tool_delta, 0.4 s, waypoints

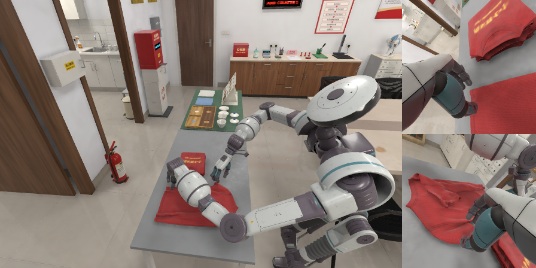R 106 975 960, -7 100 -5, -79 -9 -60, 46, tips 21 25 153, 30 91 154, 5 91 155. L -215 1003 945, -22 97 -13, 25 -7 -97, 45, tips 21 -25 153, 30 -91 154, 5 -91 154. Base. Camera 1075, -1 55 83, 100 2 0

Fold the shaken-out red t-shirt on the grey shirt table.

R497499509500500500501t500499500i500499500m500499500 L501497505500501500499t500500500i500501500m500500500
